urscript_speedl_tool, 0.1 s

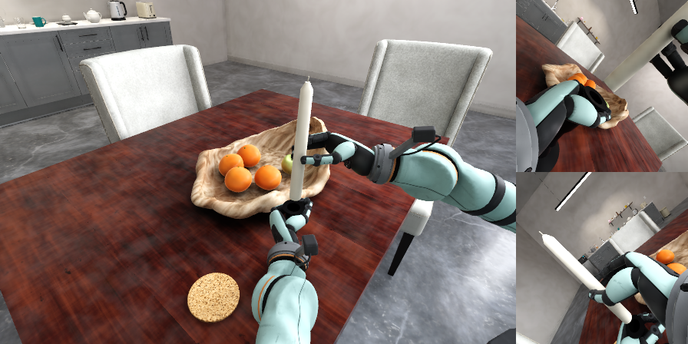R 70 216 368, -92 -2 -38, -38 -5 92, 15, tips 13 22 104, 18 50 105, 3 50 105. L 94 342 395, 71 -4 70, 70 -4 -71, 0, tips 11 -35 104, 16 -40 105, 3 -40 104. Camera 496, 0 56 83, 100 0 0

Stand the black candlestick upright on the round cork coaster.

speedl(in_tool([-0.043, -0.001, 0.000, 0.01, -0.08, 0.07]), a=5) # right
rq_move(254) # right
set_thumb([0.000, 0.000, 0.000]) # right
set_index([0.000, 0.000, 0.000]) # right
set_middle([0.000, 0.000, 0.000]) # right
speedl(in_tool([0.000, 0.000, 0.000, 0.00, 0.00, 0.00]), a=5) # left
rq_move(254) # left
set_thumb([0.000, 0.000, 0.000]) # left
set_index([0.000, 0.000, 0.000]) # left
set_middle([0.000, 0.000, 0.000]) # left
